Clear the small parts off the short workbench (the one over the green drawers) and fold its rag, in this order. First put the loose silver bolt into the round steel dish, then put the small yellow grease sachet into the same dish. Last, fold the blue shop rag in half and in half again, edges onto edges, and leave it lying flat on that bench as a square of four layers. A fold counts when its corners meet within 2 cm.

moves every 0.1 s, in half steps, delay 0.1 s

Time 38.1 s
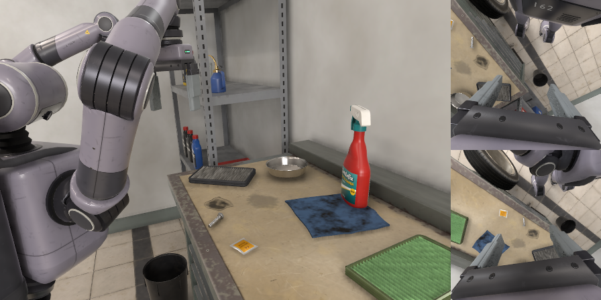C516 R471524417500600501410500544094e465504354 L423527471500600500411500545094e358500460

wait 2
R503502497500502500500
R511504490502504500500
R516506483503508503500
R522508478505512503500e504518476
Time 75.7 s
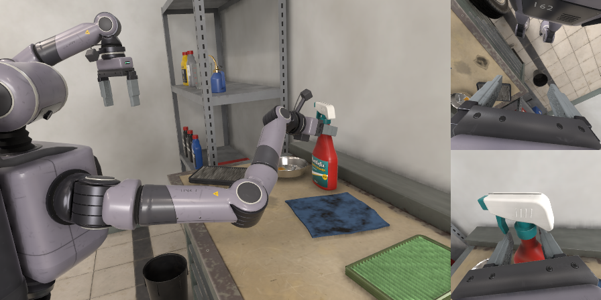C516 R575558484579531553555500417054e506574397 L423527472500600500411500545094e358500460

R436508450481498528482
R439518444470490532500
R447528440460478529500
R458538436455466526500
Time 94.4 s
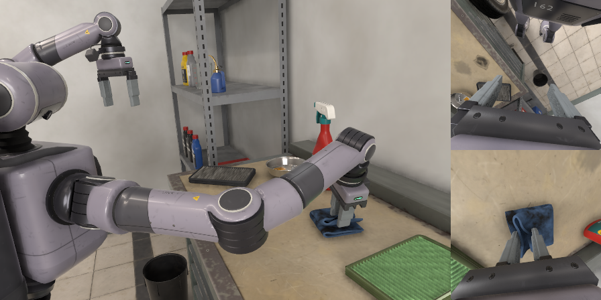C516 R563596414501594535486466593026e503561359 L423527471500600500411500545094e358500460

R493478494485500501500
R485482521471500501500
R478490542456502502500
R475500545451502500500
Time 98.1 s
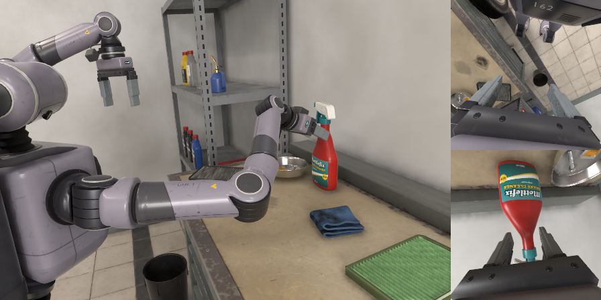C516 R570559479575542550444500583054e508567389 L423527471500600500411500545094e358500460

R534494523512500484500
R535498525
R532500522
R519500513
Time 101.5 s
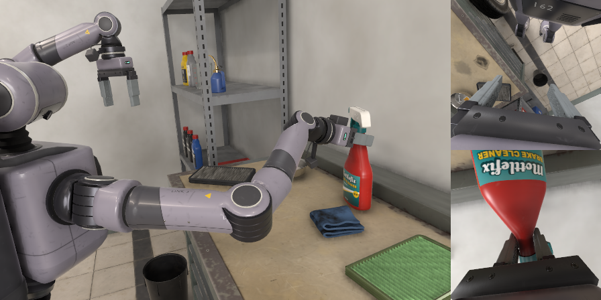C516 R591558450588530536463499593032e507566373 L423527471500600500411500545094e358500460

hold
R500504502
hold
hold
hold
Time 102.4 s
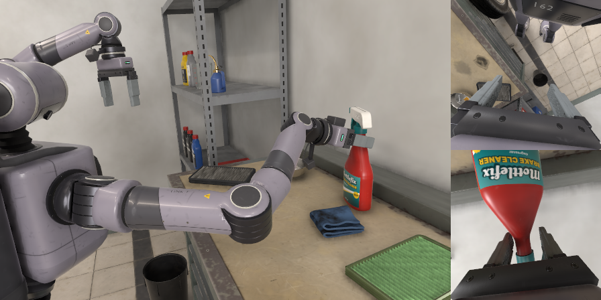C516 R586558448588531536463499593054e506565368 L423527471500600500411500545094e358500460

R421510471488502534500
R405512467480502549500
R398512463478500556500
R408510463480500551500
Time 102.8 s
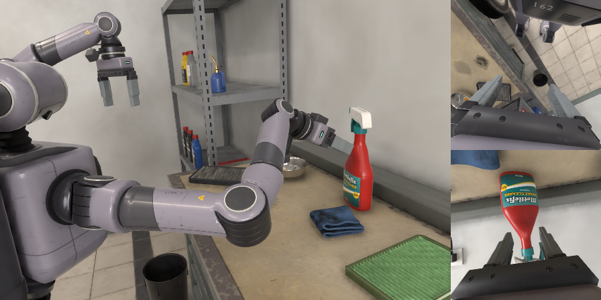C516 R568560441575559530463499593054e505562365 L423527471500600500411500545094e358500460

R428508472484500539500
R459506484490502522500
R483502494496500509500
hold
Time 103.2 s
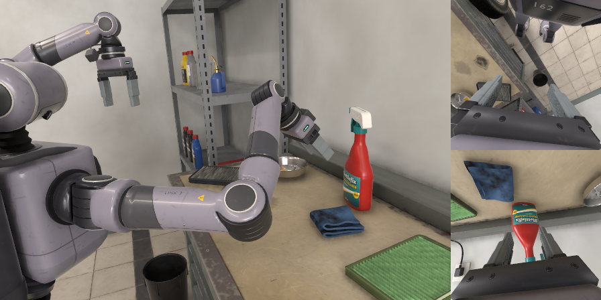C516 R558561438563573525464500593054e505562367 L423527471500600500411500545094e358500460

R500500500500500502500
hold
hold
hold
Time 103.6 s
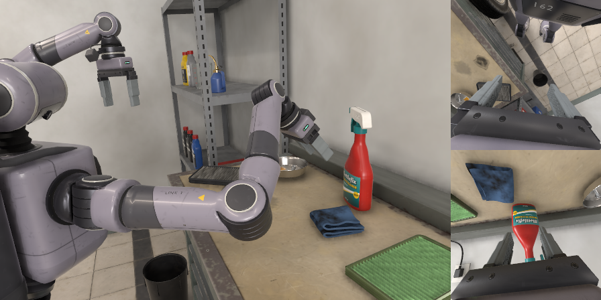C516 R558561438562574525463500593054e505562367 L423527471500600500411500545094e358500460

hold
hold
hold
hold
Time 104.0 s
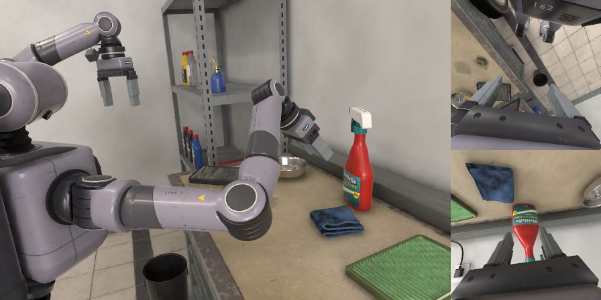C516 R558561438562574525463500593054e505562367 L423527471500600500411500545094e358500460

hold
hold
hold
hold
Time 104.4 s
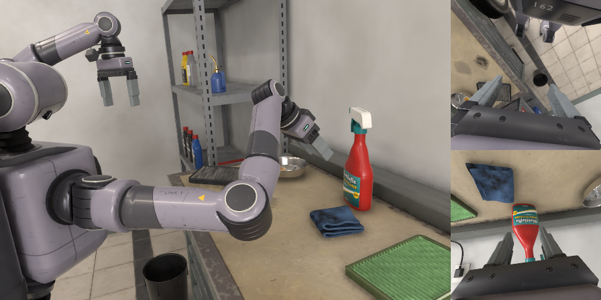C516 R558561438562574525463500593054e505562367 L423527471500600500411500545094e358500460

done
